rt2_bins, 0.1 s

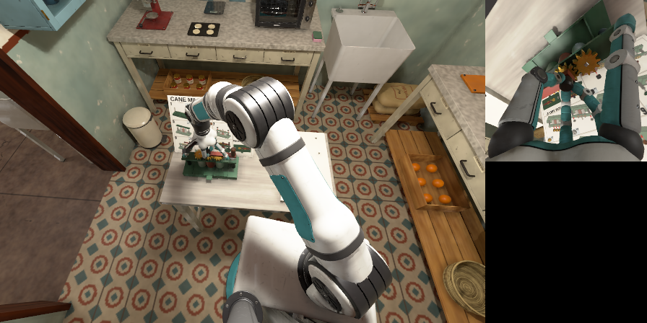R 469 457 138, 0 0 -100, 99 13 0, 16, tips 0 -17 145, 99 -33 140, 10 13 145, -9 12 146, -89 -29 145. Base. Camera 7 203 926, 49 10 -87, 20 -98 0

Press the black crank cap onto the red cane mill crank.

0 128 128 130 128 128 127 253 128 128 128 128 128 128 128 128 128 128 128 128 128 128 128 128 128 128
